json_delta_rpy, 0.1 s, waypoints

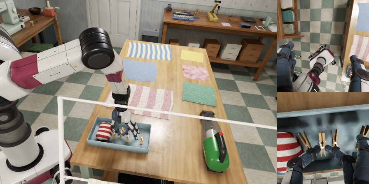R 469 -358 34, -9 -17 -98, 70 -71 5, 8, tips 0 -14 145, 23 83 143, 0 11 147, -23 79 144. L 497 206 599, -4 27 -96, 68 -70 -23, 126, tips 0 76 145, 23 -74 147, 0 -74 147, -23 -74 147. Camera 109 -888 813, 51 60 -62, 79 -60 7

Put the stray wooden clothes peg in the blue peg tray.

{"right": {"position": {"x": 0.7, "y": 0.2, "z": -9.1}, "rotation": {"roll": 0.1, "pitch": -0.5, "yaw": 0.2}, "grip": 0.00, "thumb": {"thumb_x": 0.0, "thumb_y": 7.1, "thumb_z": -2.5}, "index": {"index_x": 0.0, "index_y": 0.7, "index_z": -0.3}, "middle": {"middle_x": 0.0, "middle_y": -10.7, "middle_z": -4.2}, "ring": {"ring_x": 0.0, "ring_y": -0.3, "ring_z": 0.1}}, "left": {"position": {"x": -0.5, "y": 0.4, "z": 0.1}}}
